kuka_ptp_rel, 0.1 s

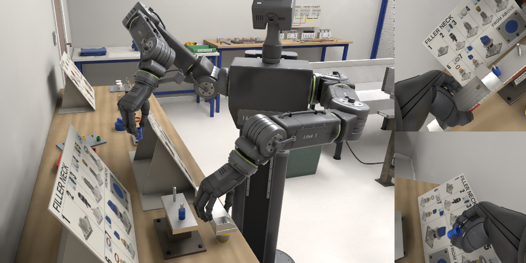R joints -14 134 20 114 93 -59 72, 499 -325 288, -1 -1 -100, 91 -42 0, 7, tips 12 26 104, 21 49 105, 5 44 105, -9 36 47, -18 35 42. L joints 91 2 -84 52 95 -59 -15, 625 -105 171, 0 -1 -100, -47 88 -1, 40, tips 12 -13 104, 17 -65 105, 3 -66 105, -10 -66 102, -23 -61 91. Torso joints 738. Base. Camera 1243 -27 618, -91 -17 -39, -19 98 1

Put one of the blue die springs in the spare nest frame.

R: PTP_REL {A1 -3.76, A2 0.06, A3 2.99, A4 2.03, A5 -3.44, A6 -0.97, A7 4.65}
R: GRIP(0.0)
L: GRIP(24.4)
